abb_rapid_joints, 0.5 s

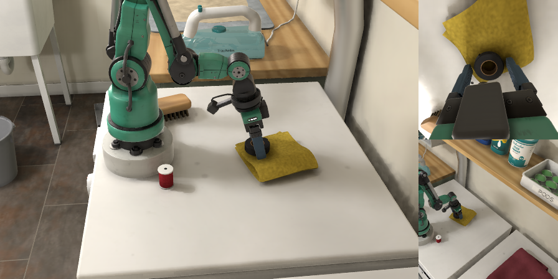R joints 8 10 161 2 75 -8, 242 -26 889, 26 0 -97, 0 -100 0, 63. Camera 59 -775 1428, 9 82 -57, 99 -11 1
MoveAbsJ [7.7,9.6,161.2,2.1,75.2,-8.2], vmax, fine, tool0;
g_MoveTo 62.7;

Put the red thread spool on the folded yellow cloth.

MoveAbsJ [8.3,-8.2,141.0,1.2,78.1,-4.6], vmax, fine, tool0;
